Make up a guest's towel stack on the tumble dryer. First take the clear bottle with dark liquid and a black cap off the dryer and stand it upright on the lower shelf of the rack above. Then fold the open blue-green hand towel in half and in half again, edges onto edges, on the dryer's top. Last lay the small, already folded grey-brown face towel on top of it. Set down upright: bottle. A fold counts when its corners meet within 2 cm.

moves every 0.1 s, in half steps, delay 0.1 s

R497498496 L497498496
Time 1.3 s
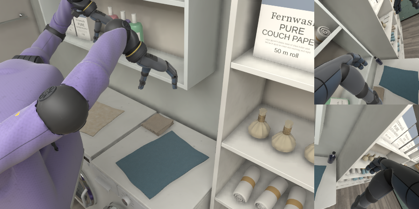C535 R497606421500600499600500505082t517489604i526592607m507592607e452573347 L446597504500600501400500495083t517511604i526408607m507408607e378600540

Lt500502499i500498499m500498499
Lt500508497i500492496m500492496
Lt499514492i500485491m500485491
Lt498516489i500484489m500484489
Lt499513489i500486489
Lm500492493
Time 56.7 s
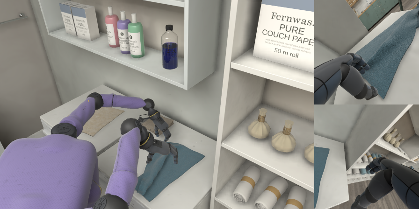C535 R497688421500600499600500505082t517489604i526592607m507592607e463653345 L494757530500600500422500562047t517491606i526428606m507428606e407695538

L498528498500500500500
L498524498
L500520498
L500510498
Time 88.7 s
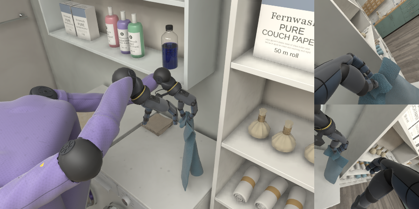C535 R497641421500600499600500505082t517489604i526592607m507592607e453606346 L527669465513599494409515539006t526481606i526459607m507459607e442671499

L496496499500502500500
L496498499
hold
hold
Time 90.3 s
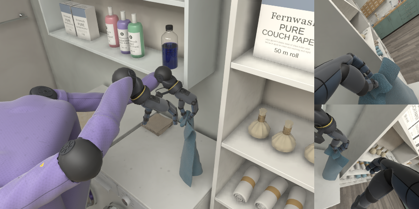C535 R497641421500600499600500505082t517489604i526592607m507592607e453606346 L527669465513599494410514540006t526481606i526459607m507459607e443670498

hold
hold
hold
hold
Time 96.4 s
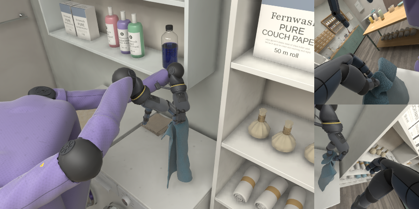C535 R497641421500600499600500505082t517489604i526592607m507592607e453606346 L514670458500600499477501597004t530480605i526460606m507460606e449661492

hold
hold
hold
L483512505
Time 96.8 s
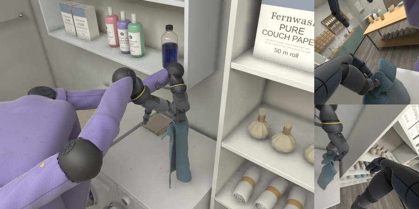C535 R497641421500600499600500505082t517489604i526592607m507592607e453606346 L514670458500600499477501597004t530480605i526460606m507460606e449661492

L470528513502498500500
L464534518
L463532520500498500500
L459532521498494500500
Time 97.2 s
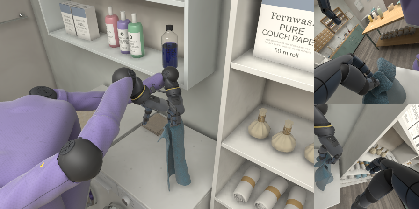C535 R497641421500600499600500505082t517489604i526592607m507592607e453606346 L509677461500600500476500597004t530480605i526460606m507460606e445667497

L457532521500492500500
L453530524500492502500
L451530526500492502500
L449534526500490500500
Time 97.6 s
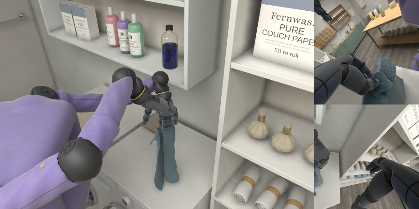C535 R497641421500600499600500505082t517489604i526592607m507592607e453606346 L499684467500600500470500595004t530480605i526460606m507460606e436676504

L448540527500488500500
L448546529500486500500
L448552529500484500500
L446556529500484502500
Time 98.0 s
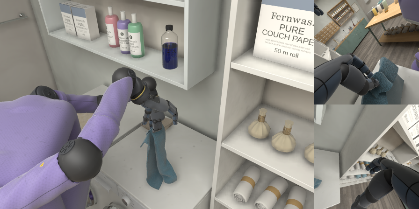C535 R497641421500600499600500505082t517489604i526592607m507592607e453606346 L488694474501600500460501592004t529480605i526460607m507460606e422683513

L446556529500482502500
L448556527500482500500
L448556527500482500500
L448556529500482502500
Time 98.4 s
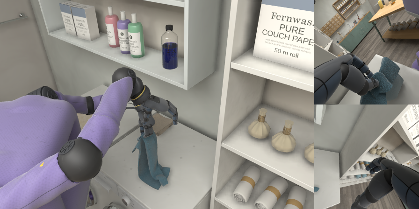C535 R497641421500600499600500505082t517489604i526592607m507592607e453606346 L477708481500600499448501586004t528480606i526460607m507460607e404689520

L448556529500482502500
L446558529500482500500
L446558529500482500500
L448556529502480500500
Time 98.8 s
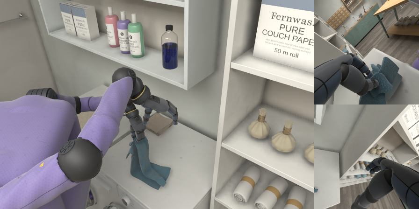C535 R497641421500600499600500505082t517489604i526592607m507592607e453606346 L465721488500600499437501577004t527480606i526460607m507460607e385690523

L448556529502480500500
L448556529500482500500
L448556529500482500500
L449554526500484502500
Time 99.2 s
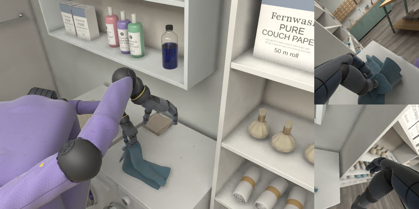C535 R497641421500600499600500505082t517489604i526592607m507592607e453606346 L454734495500600499426501567005t526480606i526460607m507460607e368691522

L453548526502486502500
L457544525502486500500
L459542523500488500500
L461540520500490500500
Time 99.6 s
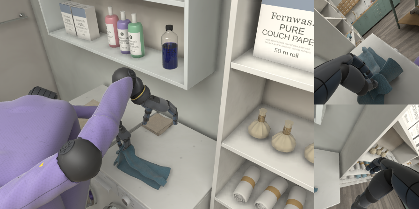C535 R497641421500600499600500505082t517489604i526592607m507592607e453606346 L444746501500600500419500559005t525480606i526460607m507460607e355692517

L461538520500490500500t496464485
L461536520502490500500
L464534518502492500500
L470534515
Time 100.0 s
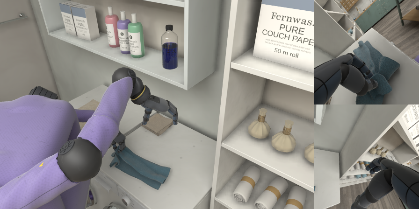C535 R497641421500600499600500505082t517489604i526592607m507592607e453606346 L436755506500600500415500553005t525480606i526460607m507460607e348692513

L478530512500498500500
L487518506
hold
L498498498
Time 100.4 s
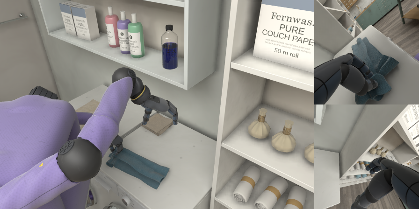C535 R497641421500600499600500505082t517489604i526592607m507592607e453606346 L432760508500600500414500552005t524480606i526460607m507460607e345693511

hold
L498500498
L498506498
L498510498
L498508498
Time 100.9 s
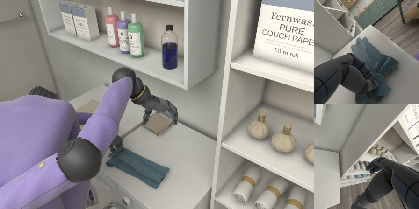C535 R497641421500600499600500505082t517489604i526592607m507592607e454606346 L432761508500600500414500552005t524480606i526460607m507460607e345693511

hold
hold
L494504501t497465486i500520485
L490504504t495475492i500508493m500501498
L486504504t493497499i500483500m500480501
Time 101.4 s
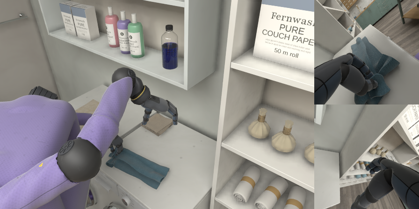C535 R497641421500600499600500505082t517489604i526592607m507592607e453606347 L432761508500600500414500552005t524480606i526460607m507460607e345693511

L486504504t492515500i500468500m500470501
L486502504t492520500i500470500m500467500
L488502504t495521499i500470498m500472498
L490502502t499509499i500477496m500479497
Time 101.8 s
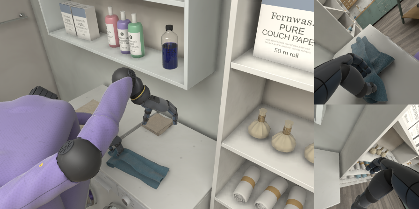C535 R496641421500600499600500505082t517489604i526592607m507592607e453606347 L430761510500600500414500552038t518489606i526435607m507435607e344692511

L490500502t500502500i500484497m500485497
L490500502t501498500i500490498
L490500502t501497500i500498500m500499500
L492498501t501489500i500511502m500508502
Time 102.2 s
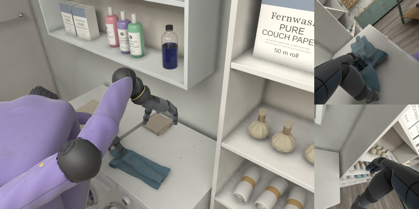C535 R497641421500600499600500505082t517489604i526592607m507592607e454606346 L428762511500600500414500552068t516498606i526414604m507414604e343692510

Lt501480499i500520502m500514503
Lt501474497i500525500m500516502
Lt501483497i500519499m500512500
Lt500492498i500514498m500509499
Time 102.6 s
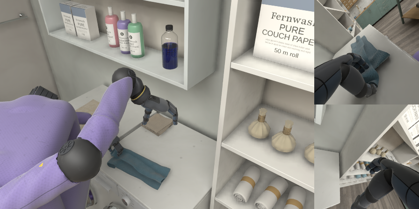C535 R497641421500600499600500505082t517489604i526592607m507592607e453606346 L427762511501600500414501552039t517481605i526426606m507426606e342691510

Lt500499500i500509499m500506500
Lt499502501i500506500
Lt499503501i500503501
L498498498t499503501m500500501
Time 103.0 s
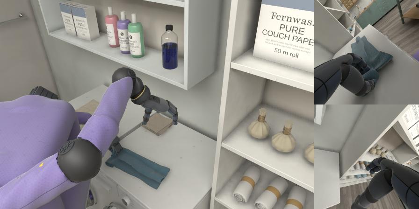C535 R497641421500600499600500505082t517489604i526592607m507592607e453606346 L427762511500600500414501552024t518475604i526436605m507436605e342691510

L498478498
L497452496500498500500i500501500m500501500
L509440493500490500500t500501500
L522442488500478500500
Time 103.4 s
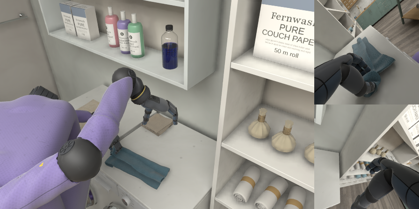C535 R497641421500600499600500505082t517489604i526592607m507592607e453606347 L427757511500600500414500551027t517479605i526436606m507436606e341689511

L528454485500470500500
L532468485500468500500t500511500i500492500m500492500
L534474484500468500500t500517500i500486500m500486500
L532474485500466500500
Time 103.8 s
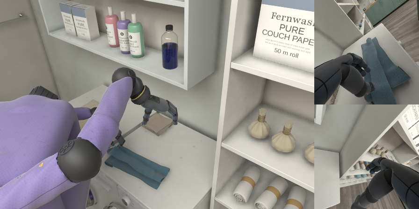C535 R497641421500600499600500505082t517489604i526592607m507592607e453606346 L433747508500600500406500533029t517481605i526436606m507436606e340691510

L532474485500466500500t500510500i500492500m500492500
L532474485500468500500
L520482489500478500500
hold
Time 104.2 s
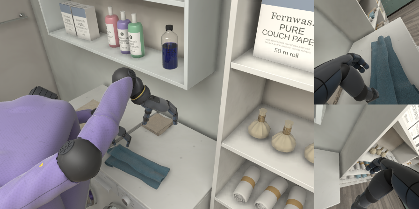C535 R497641421500600499600500505082t517489604i526592607m507592607e453606346 L441742506500600500400500508057t517496605i526423606m507423606e344699503

L498496498
L498496498
hold
Le499486518
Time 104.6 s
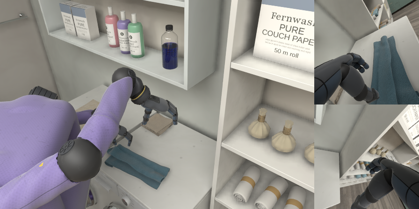C535 R497641421500600499600500505082t517489604i526592607m507592607e453606346 L442741505500600500400500504058t517497605i526423606m507423606e345700502

Le497464545
Le499450559
L497498496e505446560
Le509444557
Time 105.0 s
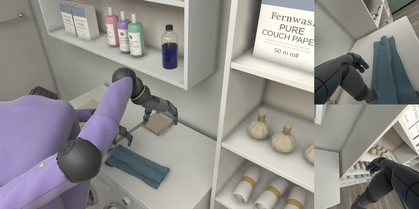C535 R497641421500600499600500505082t517489604i526592607m507592607e453606346 L442741505500600500400500504058t517497605i526423606m507423606e345693510

Le514444552
L497498496498500500500e518444550
Le521446545
Le525448541
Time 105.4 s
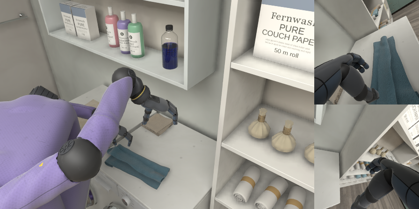C535 R497641421500600499600500505082t517489604i526592607m507592607e453606346 L442741505500600500400500504058t517497605i526423606m507423606e348681522

Le528448538
Le530450536
Le529458528
hold
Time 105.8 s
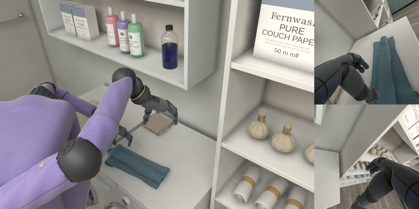C535 R497641421500600499600500505082t517489604i526592607m507592607e454606346 L442742505500600500400500504058t517497605i526423606m507423606e353670530

hold
hold
hold
L518498483500486500500t500501500i500498500m500498500e515530494
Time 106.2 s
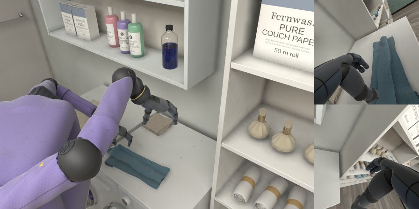C535 R497641421500600499600500505082t517489604i526592607m507592607e453606346 L442741505500600500400500504058t517497605i526423606m507423606e355667532

L539500467500472500500t500505500i500494500m500494500e525570480
L548498460500466500500t500505500
L548498458500466500500i500496500m500496500
L546500458500468500500
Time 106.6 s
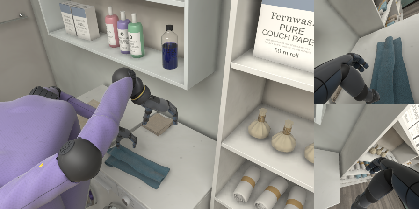C535 R497641421500600499600500505082t517489604i526592607m507592607e453606346 L449742500500600500401500486066t517500605i526419606m507419606e359680528

L548500460500468500500
L548500458502466500500
L548502458502466500500
L548506456502466498500
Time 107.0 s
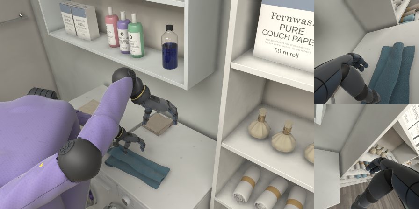C535 R497641421500600499600500505082t517489604i526592607m507592607e453606346 L460743491500600500408500461069t517502605i526417606m507417606e370699515

L547506454502466498500
L549508452502466498500
L549512452502468498500
L549514450502468498500
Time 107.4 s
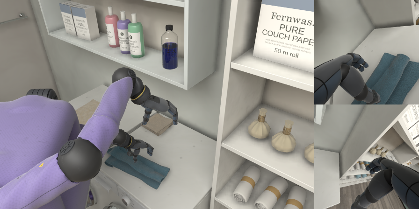C535 R497641421500600499600500505082t517489604i526592607m507592607e453606347 L471745481501600501421502439069t517502605i526417606m507417606e383712498

L548516448504466497500
L548516446504466497500
L546516448503468495500
L529508465504480497500
